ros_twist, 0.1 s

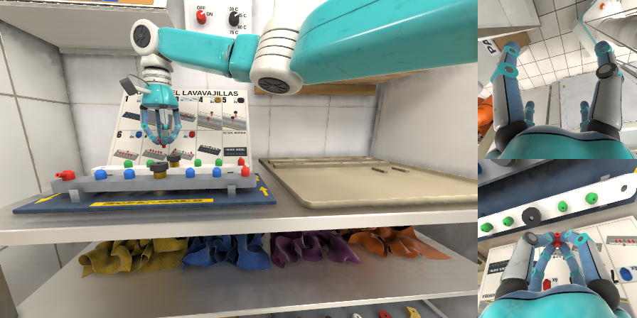R 596 -123 105, 1 0 -100, 100 0 1, 11, tips 0 -12 123, 12 0 123, 0 12 123, -12 0 122. L 295 341 126, 0 0 -100, 0 -100 0, 126, tips 0 73 123, 73 0 123, 0 -73 123, -73 0 123. Base. Head -34 12. Camera 154 -53 138, 81 -55 -20, -56 -83 0

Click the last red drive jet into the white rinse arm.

right_twist: {linear: {x: -0.003, y: 0.006, z: 0.001}, angular: {x: 0.00, y: 0.00, z: 0.00}}
right_gripper: {position: 0.000}
right_thumb: {thumb_x: 0.000, thumb_y: 0.000, thumb_z: 0.000}
right_index: {index_x: 0.000, index_y: 0.000, index_z: 0.000}
right_middle: {middle_x: 0.000, middle_y: 0.000, middle_z: 0.000}
right_ring: {ring_x: 0.000, ring_y: 0.000, ring_z: 0.000}
left_twist: {linear: {x: 0.000, y: 0.000, z: 0.000}, angular: {x: 0.00, y: 0.00, z: 0.00}}
left_gripper: {position: 0.126}
left_thumb: {thumb_x: 0.000, thumb_y: 0.000, thumb_z: 0.000}
left_index: {index_x: 0.000, index_y: 0.000, index_z: 0.000}
left_middle: {middle_x: 0.000, middle_y: 0.000, middle_z: 0.000}
left_ring: {ring_x: 0.000, ring_y: 0.000, ring_z: 0.000}
cmd_vel: {linear: {x: -0.011, y: -0.024}, angular: {z: 0.49}}
head: {pan: 0.00, tilt: 0.00}
